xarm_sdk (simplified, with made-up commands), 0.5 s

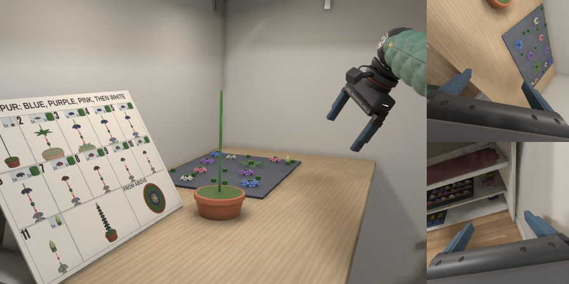R 454 -242 565, 84 0 -54, 0 -100 0, 110. L 665 217 944, 50 -13 -85, 61 -65 46, 110. Base. Camera 492 1173 1082, 46 -87 -18, -88 -47 1
right.set_servo_cartesian([454.5, -241.8, 565.5, 179.8, -57.2, 0.2])
right.set_gripper_position(850)
left.set_servo_cartesian([664.6, 216.9, 943.6, 151.8, -14.3, 50.4])
left.set_gripper_position(850)
base.move(0.0, 0.0, 0.0)

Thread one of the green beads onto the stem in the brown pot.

right.set_servo_cartesian([454.4, -241.8, 565.0, 179.8, -57.2, 0.2])
left.set_servo_cartesian([665.1, 211.5, 945.1, 152.2, -15.4, 48.7])
